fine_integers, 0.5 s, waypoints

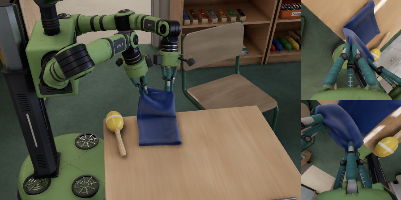R 389 -208 129, 24 1 -97, -30 -95 -9, 9. L 488 -205 129, -7 -39 -92, -20 -90 39, 8. Camera 278 -1255 874, 10 79 -60, 99 -13 0
38874,-20829,12939,-30321,4782,-3688,919,48825,-20472,12882,27213,-3009,-393,834

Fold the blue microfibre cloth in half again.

38143,-28201,5942,-30268,5474,-4039,484,48321,-28223,5810,25034,-3883,108,482
